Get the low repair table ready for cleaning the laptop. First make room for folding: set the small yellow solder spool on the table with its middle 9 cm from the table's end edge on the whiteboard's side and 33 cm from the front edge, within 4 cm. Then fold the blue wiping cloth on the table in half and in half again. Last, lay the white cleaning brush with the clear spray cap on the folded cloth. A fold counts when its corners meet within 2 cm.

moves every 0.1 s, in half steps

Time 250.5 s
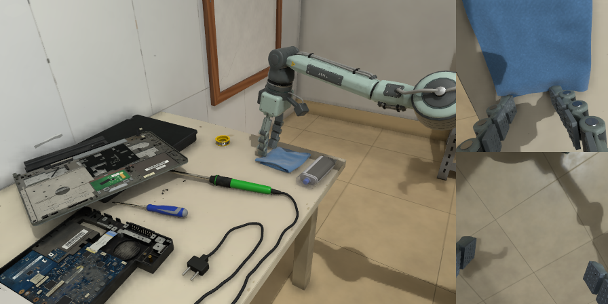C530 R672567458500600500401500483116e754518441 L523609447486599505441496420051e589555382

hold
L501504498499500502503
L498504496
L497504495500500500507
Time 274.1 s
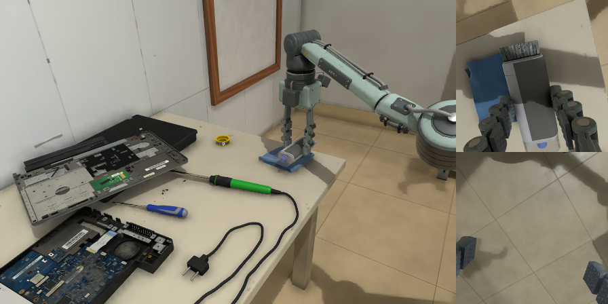C530 R672567458500600500401500483116e754518441 L537599431501600499573499432042e580558361

L472516529502504504500
L482524519502504504500
L492518509502502501500
hold
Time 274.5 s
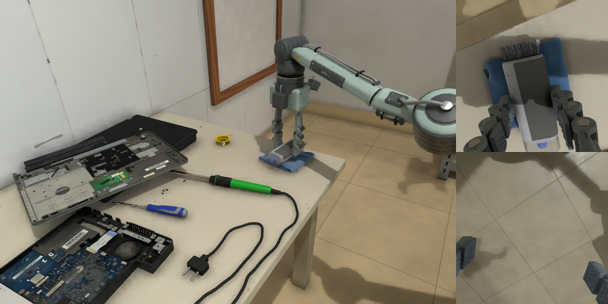C530 R672567458500600500401500483116e754518441 L533603435500600500571500430042e582557368

hold
L498500499
hold
L500506500
L499512502
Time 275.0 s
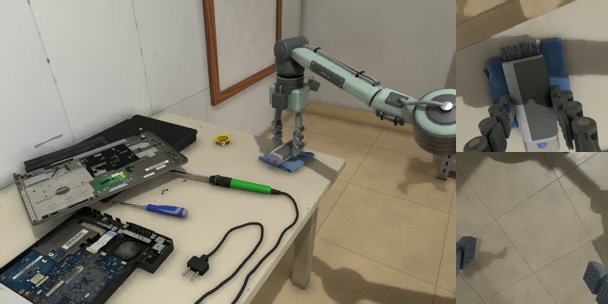C530 R672567458500600500401500483116e754518441 L533603435500600500571500430042e582557367

L499514502
L498514499499500502515
hold
hold
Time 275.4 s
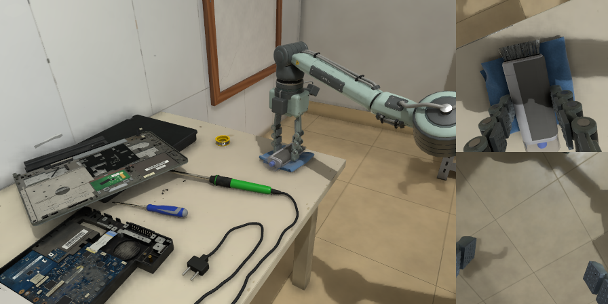C530 R672567458500600500401500483116e754518441 L533606435499600500571500430042e583558367

hold
hold
hold
hold
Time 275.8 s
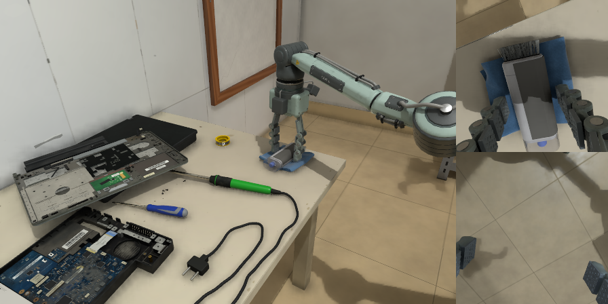C530 R672567458500600500401500483116e754518441 L533606435499600500571500430058e583558367

hold
L500484500
L502466501
L502460504499500502500
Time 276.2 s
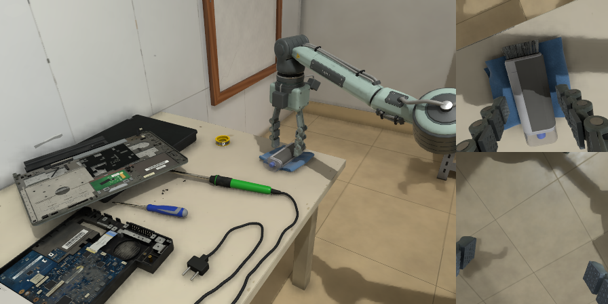C530 R672567458500600500401500483116e754518441 L533602435499600500571500430058e582557368

L504466511496498505500
L506472521492496509500
L506476531489494517500
L507480536488490521500
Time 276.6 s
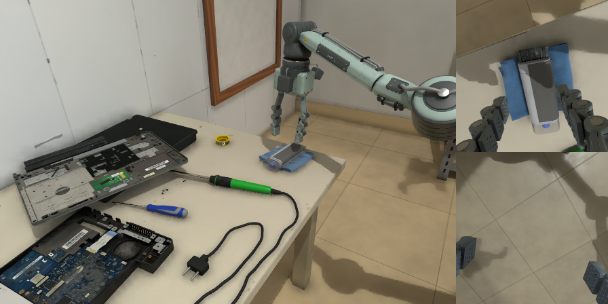C530 R672567458500600500401500483116e754518441 L534595441490599493574503432058e584554374

L509482540487490526500
L509482543485490524500
L509484540487490523500
L505488525492494517500
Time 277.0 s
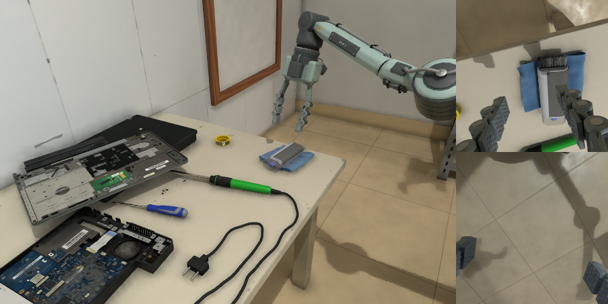C530 R672567458500600500401500483116e754518441 L536591449474595482578509438058e590551385

hold
hold
hold
L508478493
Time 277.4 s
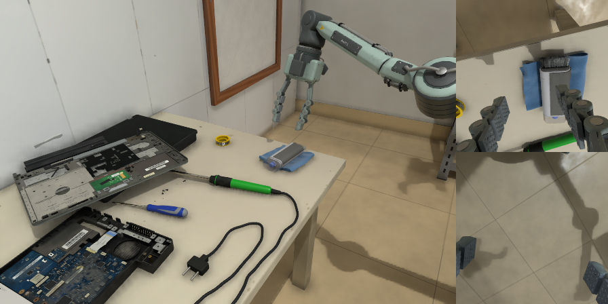C530 R672567458500600500401500483116e754518441 L536591449473594481578510438058e591550387

L516452487
L522442482501500498500
L528446481502500494540e480484474
L537448473505500491540e462462454
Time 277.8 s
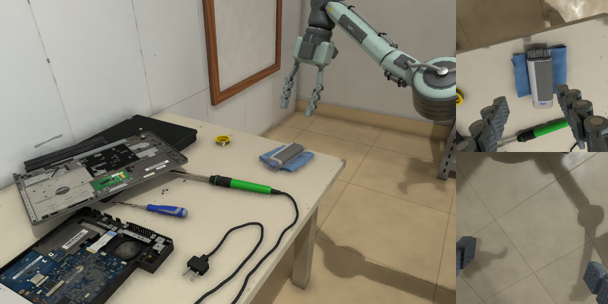C530 R672567458500600500401500483116e754518441 L542579446475595483578510438058e587549382

L548448467506500487540e455442435
L557454458507500482540e457438426
L561458457508500478540e465446428
L563458454509500476540e473460432
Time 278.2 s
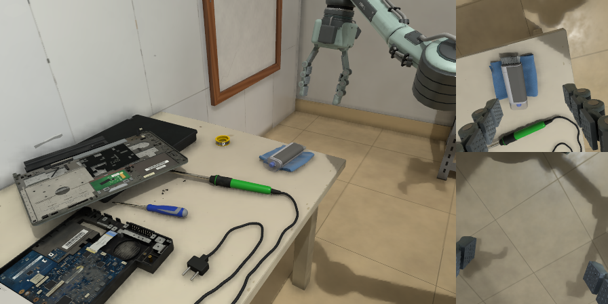C530 R672567458500600500401500483116e754518441 L554568437486598489578504437079e578537366

L561458457508500478540e479468440
L537474473504500485530e488480464
L512492492
hold
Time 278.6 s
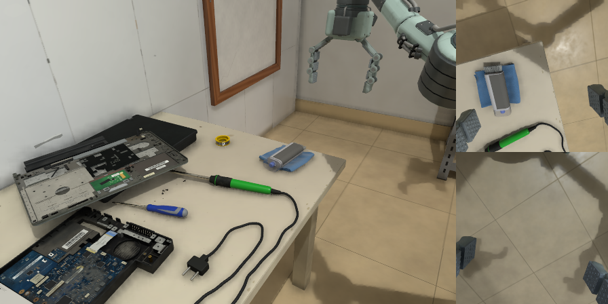C530 R672567458500600500401500483116e754518441 L561564432493599492578500437116e576533358

hold
hold
hold
hold
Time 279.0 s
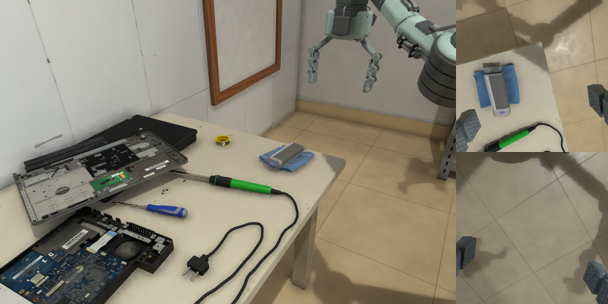C530 R672567458500600500401500483116e754518441 L561564432494599492578500438116e576533358

hold
hold
hold
hold
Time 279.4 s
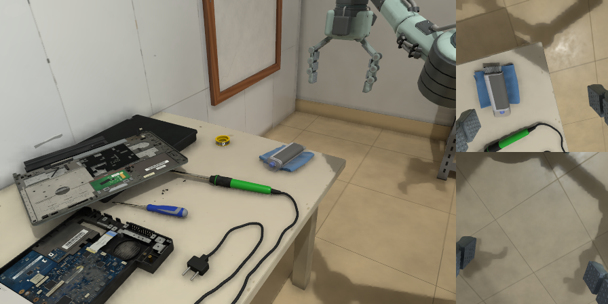C530 R672567458500600500401500483116e754518441 L561564432494599492578500438116e576533358

done
